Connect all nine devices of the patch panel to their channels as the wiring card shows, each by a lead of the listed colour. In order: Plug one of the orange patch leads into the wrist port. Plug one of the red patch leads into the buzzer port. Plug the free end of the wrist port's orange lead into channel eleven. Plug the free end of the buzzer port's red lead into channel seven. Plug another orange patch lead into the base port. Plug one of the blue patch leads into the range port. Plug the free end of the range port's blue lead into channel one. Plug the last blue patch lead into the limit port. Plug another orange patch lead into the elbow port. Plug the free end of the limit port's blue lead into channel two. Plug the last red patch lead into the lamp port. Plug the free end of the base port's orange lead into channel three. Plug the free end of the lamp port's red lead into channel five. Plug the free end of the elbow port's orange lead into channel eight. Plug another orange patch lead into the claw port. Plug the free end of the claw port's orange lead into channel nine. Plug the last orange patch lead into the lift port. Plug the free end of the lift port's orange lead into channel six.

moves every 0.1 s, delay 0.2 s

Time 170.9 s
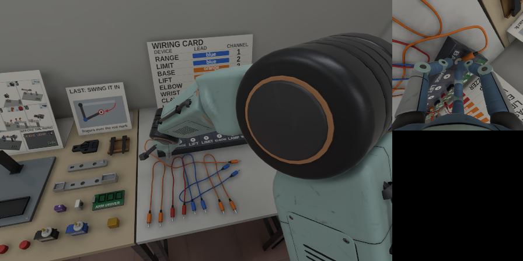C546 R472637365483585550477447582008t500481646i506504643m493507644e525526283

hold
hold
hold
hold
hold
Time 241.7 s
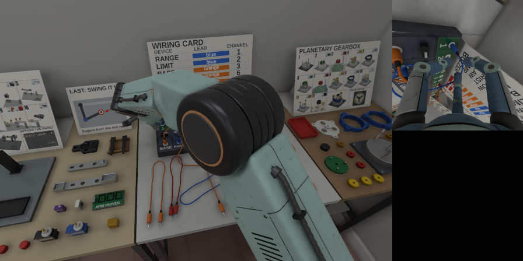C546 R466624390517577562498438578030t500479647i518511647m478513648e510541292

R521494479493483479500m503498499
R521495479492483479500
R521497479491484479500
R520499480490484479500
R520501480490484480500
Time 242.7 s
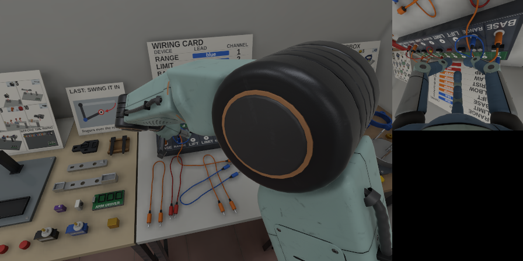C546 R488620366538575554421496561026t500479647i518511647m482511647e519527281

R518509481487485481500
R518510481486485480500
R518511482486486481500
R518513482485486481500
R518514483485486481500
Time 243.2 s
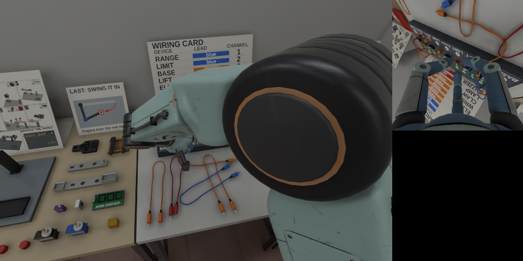C546 R499624355549571550413539530026t500479647i518511647m482511647e521525278

R517515483485487481500
R517516483484487481500
R516516485485488483500
R515519486486490484500
R513521490488492487500
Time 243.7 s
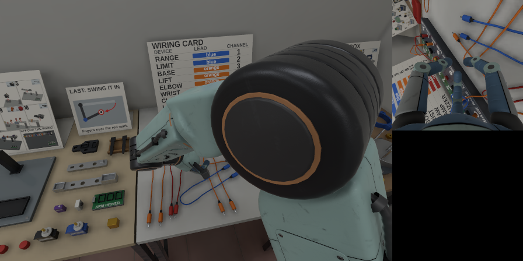C546 R510632345561565545430571491026t500479647i518511647m482511647e518527280

R510521495492495492500
R507515498496497496500
hold
R500501500
hold
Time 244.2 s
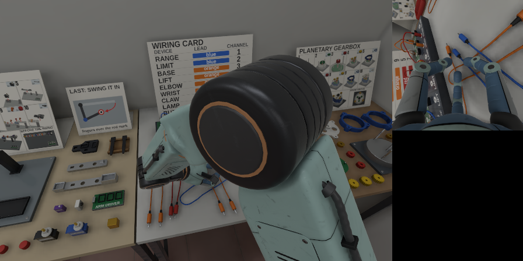C546 R516642340568560542449580469026t500479647i518511647m482511647e514532284

hold
hold
R508502506501500499500t500503499i497498499m504498499
R517504511502499497500t500506498i492495497m508495497
R520504513502499497500t500502499i497498499m503498499
R519504512502499497500t500499501i500500501m499500501
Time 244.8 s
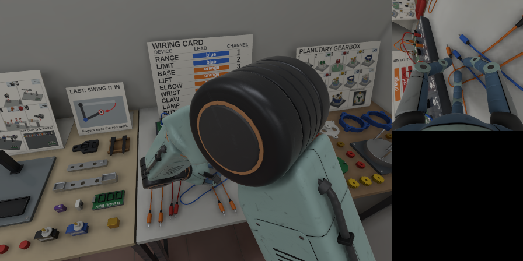C546 R519642342569559542450581469024t500481646i517510647m483510647e514532285

R513508508
R506511504
R503509502m499501500
R502507501
R501505501
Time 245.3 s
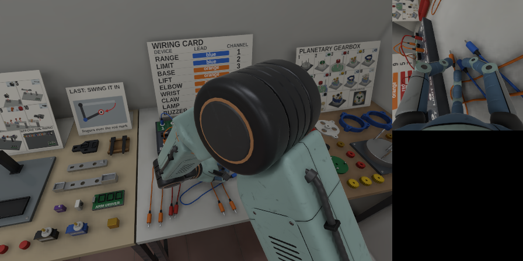C546 R526646347570556544453583470021t500481647i516509647m484508647e515535289

Ri501502500m500504500
R501503501i501504501m499505501
Rm499506501
Ri501505501m499507502
Ri502506501m499508502
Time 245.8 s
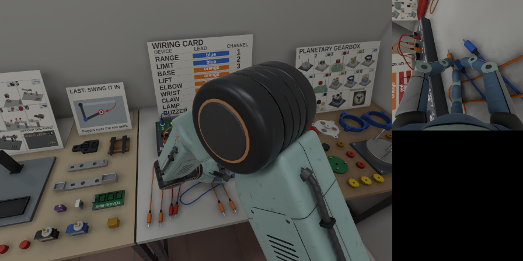C546 R526647347570556545452583470019t500481647i516506646m484505645e515536290

Ri499502501m510498501
Ri497501501m518493490
Ri483493492m518493490
Rm518494489
Rm519497488
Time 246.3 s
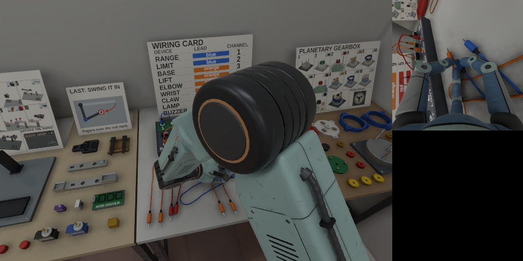C546 R526648347570556545452583470013t500481647i516505646m492501644e515536290

Rm521500488
Ri486497493m520501488
hold
Ri485497492
hold
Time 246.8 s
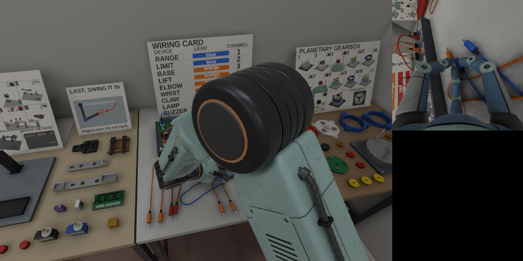C546 R526648347570556544453583470012t500481647i515503645m493499642e514536290

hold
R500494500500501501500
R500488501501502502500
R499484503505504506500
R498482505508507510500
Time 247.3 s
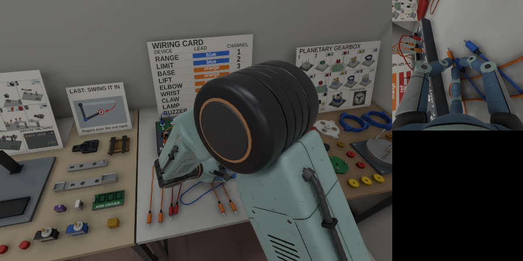C546 R526646347570557544452582471012t500481647i515503645m493499642e515536290

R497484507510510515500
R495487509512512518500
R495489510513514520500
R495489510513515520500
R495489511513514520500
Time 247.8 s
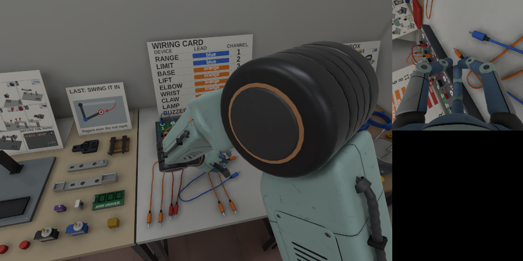C546 R524638351562565543429570496005t500481647i511502643m500500638e521529285

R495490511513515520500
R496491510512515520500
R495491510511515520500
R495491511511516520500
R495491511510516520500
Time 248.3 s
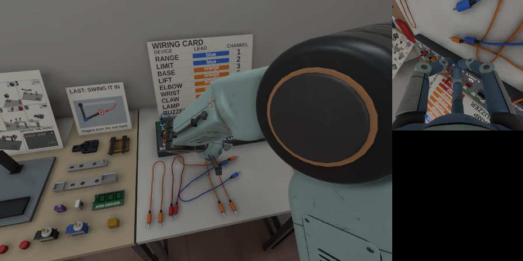C546 R521633356548576545413536533005t500481647i511502643m500500638e528524280

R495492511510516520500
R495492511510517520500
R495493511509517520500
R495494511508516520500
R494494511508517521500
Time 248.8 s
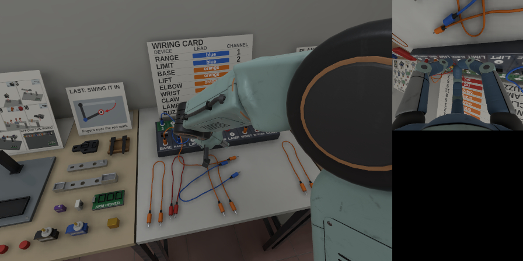C546 R518629363533582547423494563005t500481647i511502643m500500638e533521277

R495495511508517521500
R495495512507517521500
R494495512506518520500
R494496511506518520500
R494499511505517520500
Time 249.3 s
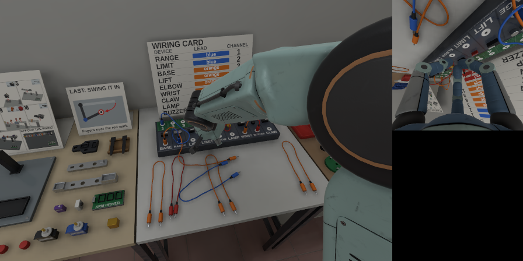C546 R514626369516584551457459581005t500481647i511502643m500500638e536519276

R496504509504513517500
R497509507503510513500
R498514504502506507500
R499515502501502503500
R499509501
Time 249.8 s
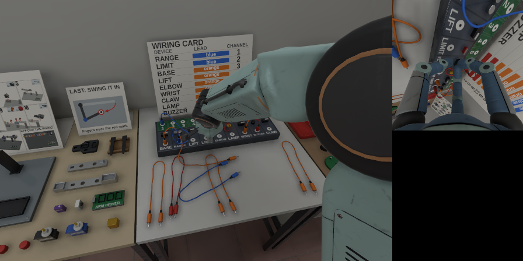C546 R512628374505583555494445583005t500481647i511502643m500500638e537520277

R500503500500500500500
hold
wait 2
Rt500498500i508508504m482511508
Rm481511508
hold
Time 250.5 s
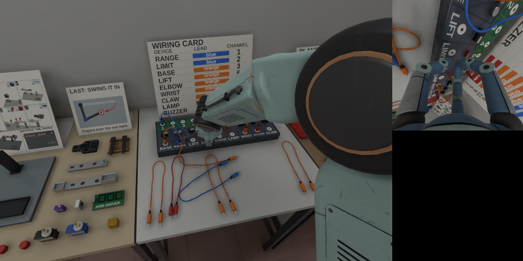C546 R511631375504583555496445583005t500481647i511502643m500500638e536521280

Rm491504503
hold
hold
R500500498499497497500
R500501494498492491500
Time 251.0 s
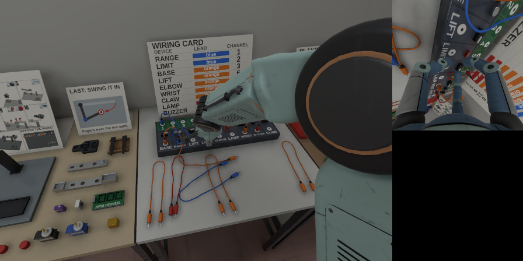C546 R511631375504583555496445583026t500479647i518510647m482510646e536521280

R501502490496487485500
R501502488495484481500
R500502487494483480500
R500503487493483480500
R500503487493482480500
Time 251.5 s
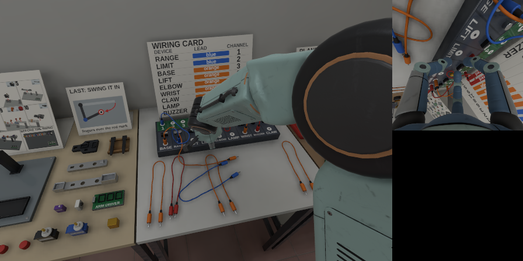C546 R512632371512584552470453583026t500479647i518510647m482510646e535521279

R500502487492482480500
R500502487491482480500
R501503487491482480500
R501503487490482480500
R500503487489483480500
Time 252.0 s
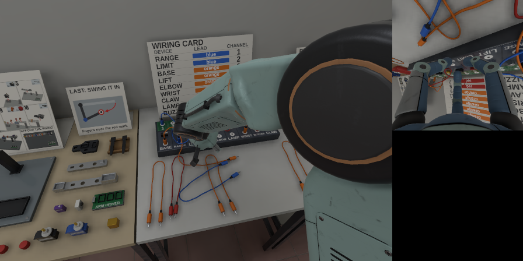C546 R512633363527584547430483570026t500479647i518510647m482510646e532522279

R500503487489484481500
R500503487489483481500
R501502487488483480500
R500503487487484481500
R500503488487485482500
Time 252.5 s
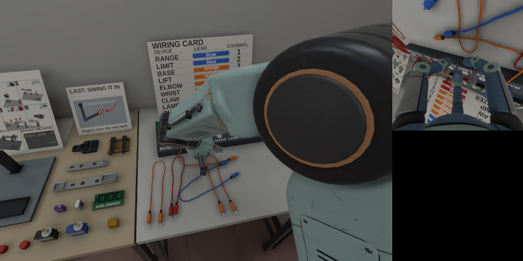C546 R513634356542580542412525541026t500479647i518510647m482510646e527524280

R500503488486485481500
R500503488485485481500
R500503488485485481500
R501504488486486482500
R501506490487488484500
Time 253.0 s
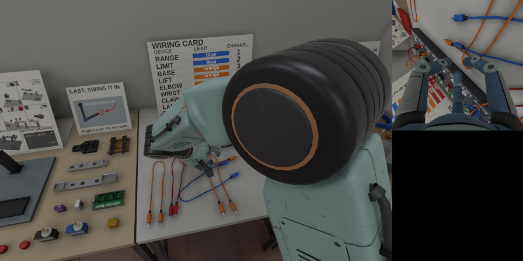C546 R513636349558573537421562503026t500479647i518510647m482510646e521527282

R502510493489491487500
R503514497493495491500
R504512499497497495500
R502506500499499499500
hold
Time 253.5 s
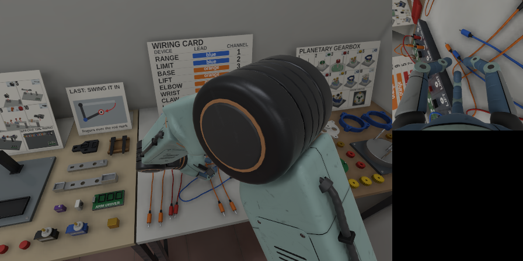C546 R515640344569563534442577473026t500479647i518510647m482510646e514533286

hold
hold
hold
R509500504501501498500t500503499i497498499m502499499
R517499509501502497500t500507497i492496496m507496497
R520499511501502497500t500503499i497499499m502499499
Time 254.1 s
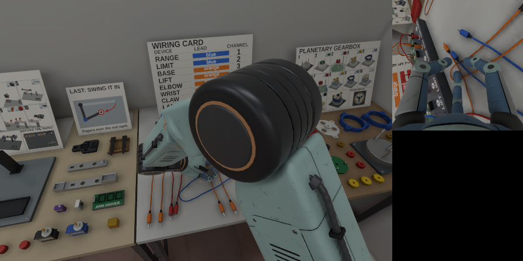C546 R516641344570563535444578473026t500479647i518510647m482510646e514534287

R519500511501502497500t500505498i494497497m506497498
R513505507501501498500t500497501i503502502m497502502
R507510504
R503509501
R502506500t500499501
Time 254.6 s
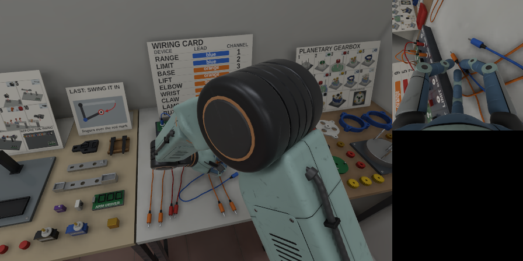C546 R525643349574559533446581475016t500483645i513508645m486508645e516535290

R501504498
R501504497
R502503496
R503503495
R503503494
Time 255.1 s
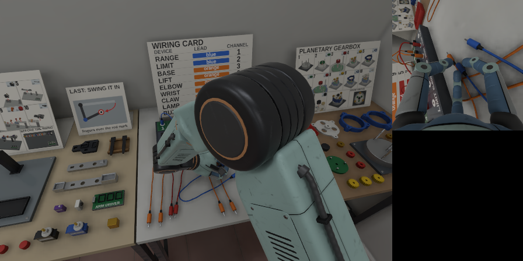C546 R526646348574559533447581476022t500481647i516509646m483509646e515537291

R503502493m501501500
R503501493
R503500494m501502500
R502500496m502503500
hold
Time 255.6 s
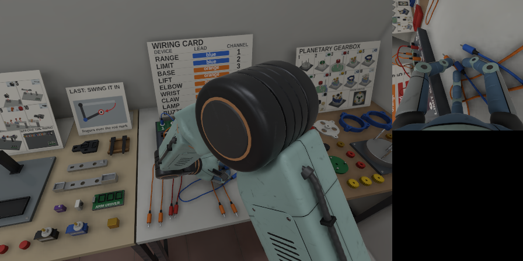C546 R527646345574559534447581476022t500481647i516509646m483508646e515536291

hold
Rm502503501
hold
hold
Rm501504500
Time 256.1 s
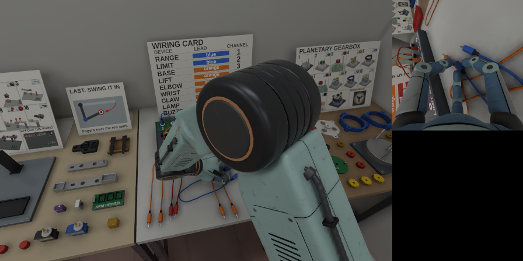C546 R528646344574559533446581476022t500481647i516509646m483508647e516536290

hold
Rm501504500
Rm501504500
hold
R499499501500502500500
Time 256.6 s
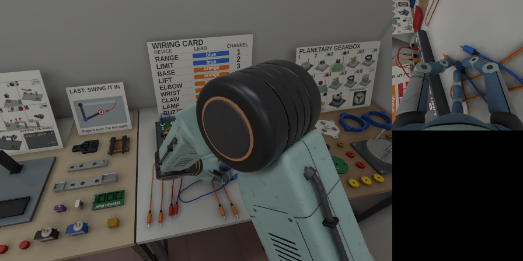C546 R528646344574559533446581476022t500481647i516509646m484509647e516536290

R499497501500505500500m501505500
R499496501500508500500
R500497500500510500500m500502500
R502498498500511500500
R503500496499510500500m499497500
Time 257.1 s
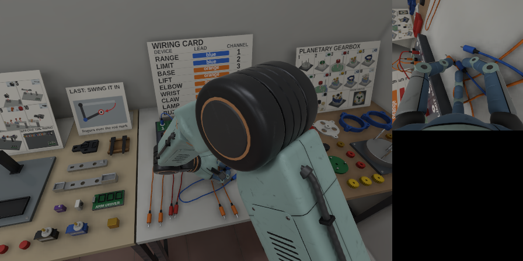C546 R527645344576559527444581481023t500481647i516509646m485513647e515536291

R503500495499507500500
R502500495500504500500m499497500
R501500497
hold
hold
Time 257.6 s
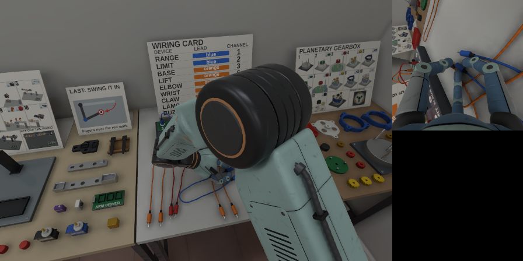C546 R529645342579559516442581488022t500481647i516509646m483510647e515538293

hold
hold
R502500502500496500500t500501500i499500500m501499500
R503501504500491500500t500505498i495497497m506497497
R503502503500491500500t500501500i500499500m501500500
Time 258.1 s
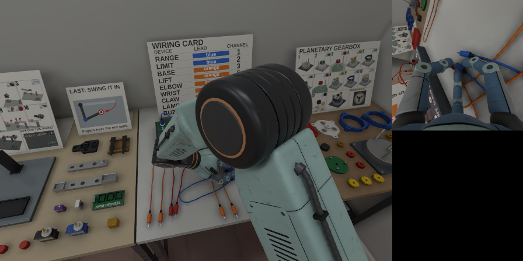C546 R529645342579559517442581488022t500481647i516509646m483510647e515538293

R502503501500493500500t500505498i494496497m506497497
R501504500500495500500t500508496i490494495m510494495
R500504500t500499501i502501501m498501501
R500504500t500501500i500500501m501499500
R500504500t500494503i505505504m495504503
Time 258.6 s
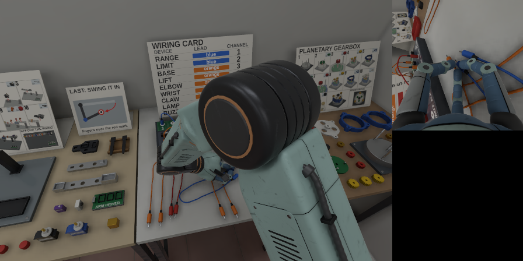C546 R530646343576559527444581480007t500489644i510505643m489505644e516536291

R500503500i504504503m496504503
R500502500i504504502m495505503
Ri503504502m496505503
Rm496506502
Ri503505502m496506502
